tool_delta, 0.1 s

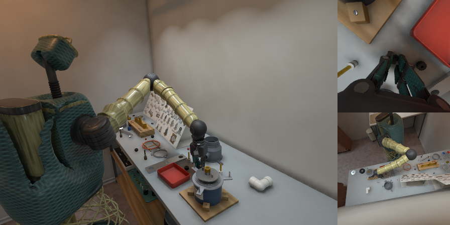R 123 631 904, 0 100 0, -82 0 58, 16. Base. Camera 667, -2 32 95, 100 7 0

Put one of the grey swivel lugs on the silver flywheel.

R500500478500500500495 B500500500
